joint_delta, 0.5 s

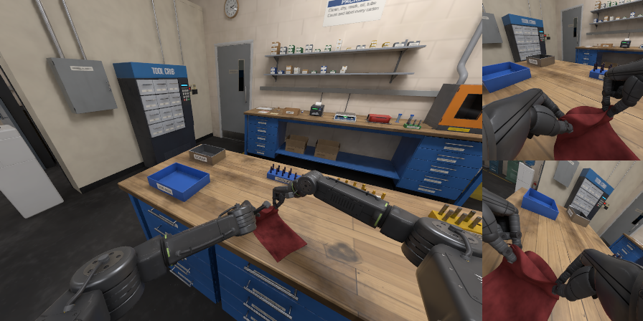R joints 64 61 -67 88 80 -49 14, 601 -301 951, -1 21 -98, 97 23 4, 0, tips 14 31 105, 14 43 105, 5 38 52, -8 36 47, -18 35 43. L joints 71 -3 -86 75 24 -59 116, 578 -208 951, 16 -61 -78, -98 -22 -3, 0, tips 14 -33 106, 14 -45 106, 5 -38 53, -9 -36 47, -18 -35 42. Torso joints 732. Camera 143 -27 1431, 86 -23 -46, -26 -97 0

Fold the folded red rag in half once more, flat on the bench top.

R465598516621498546533500t501522491i504479490m500500500r500500500l500500500 L493502494600448415539500t501476490i504522490m500500500r500500500l500500500
